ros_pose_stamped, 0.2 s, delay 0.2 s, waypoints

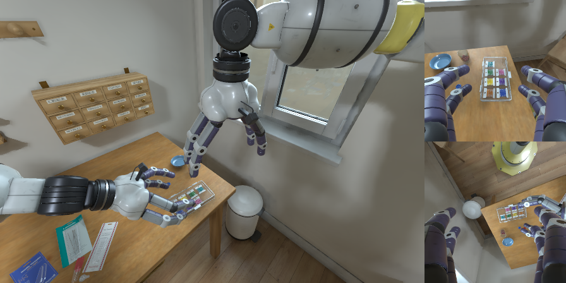R 555 -125 302, 2 0 -100, -24 97 0, 202, tips 29 -117 235, 29 116 235, -29 116 235, -29 -116 235. L 588 59 95, 35 -71 -61, -90 -44 0, 136, tips 29 81 235, 29 -80 235, -29 -80 235, -29 81 235. Camera 159 -15 645, 80 -13 -59, -17 -99 0
right_pose: {position: {x: 0.5547, y: -0.1250, z: 0.3015}, orientation: {x: -0.123, y: 0.992, z: -0.001, w: 0.008}}
right_gripper: {position: 0.2017}
right_thumb: {thumb_x: 0.0295, thumb_y: -0.1167, thumb_z: 0.2346}
right_index: {index_x: 0.0295, index_y: 0.1164, index_z: 0.2347}
right_middle: {middle_x: -0.0295, middle_y: 0.1164, middle_z: 0.2347}
right_ring: {ring_x: -0.0295, ring_y: -0.1165, ring_z: 0.2347}
left_pose: {position: {x: 0.5884, y: 0.0585, z: 0.0948}, orientation: {x: 0.759, y: -0.477, z: 0.377, w: 0.234}}
left_gripper: {position: 0.1355}
left_thumb: {thumb_x: 0.0295, thumb_y: 0.0807, thumb_z: 0.2348}
left_index: {index_x: 0.0295, index_y: -0.0804, index_z: 0.2346}
left_middle: {middle_x: -0.0295, middle_y: -0.0803, middle_z: 0.2348}
left_ring: {ring_x: -0.0295, ring_y: 0.0806, ring_z: 0.2347}

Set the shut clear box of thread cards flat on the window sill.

right_pose: {position: {x: 0.5590, y: -0.0876, z: 0.2177}, orientation: {x: -0.127, y: 0.992, z: 0.002, w: 0.013}}
right_thumb: {thumb_x: 0.0295, thumb_y: -0.1166, thumb_z: 0.2347}
right_index: {index_x: 0.0295, index_y: 0.1163, index_z: 0.2347}
right_middle: {middle_x: -0.0295, middle_y: 0.1163, middle_z: 0.2347}
right_ring: {ring_x: -0.0295, ring_y: -0.1163, ring_z: 0.2347}
left_pose: {position: {x: 0.5475, y: 0.1450, z: 0.1269}, orientation: {x: 0.761, y: -0.477, z: 0.373, w: 0.234}}
left_gripper: {position: 0.1361}
left_thumb: {thumb_x: 0.0295, thumb_y: 0.0804, thumb_z: 0.2347}
left_index: {index_x: 0.0295, index_y: -0.0803, index_z: 0.2344}
left_ring: {ring_x: -0.0295, ring_y: 0.0803, ring_z: 0.2347}
